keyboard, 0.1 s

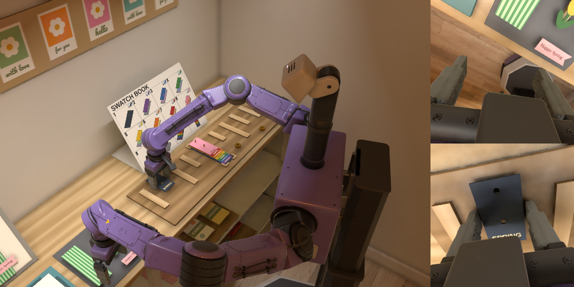R -216 1122 1106, 0 100 0, 59 0 81, 64. L -296 1026 676, 0 100 0, 28 0 96, 94. Camera 1150, 0 65 76, 100 0 0

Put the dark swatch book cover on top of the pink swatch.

R> x40
